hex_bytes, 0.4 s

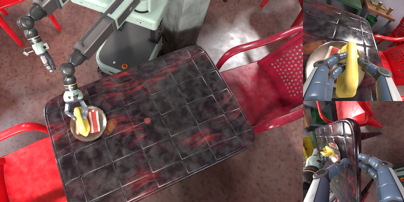R -533 1017 547, 27 75 -60, -31 66 68, 22, tips 0 -20 146, 12 19 147, -12 19 147. L -368 1046 287, 11 61 -78, -90 -27 -34, 14, tips 0 15 145, 12 -21 147, -12 -11 146. Camera 1860, 0 94 34, 100 0 0

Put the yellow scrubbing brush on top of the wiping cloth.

800800800800800800D1F8008008008008008008008008007E27F081F800800800FFF80080080080080D7F3800800800
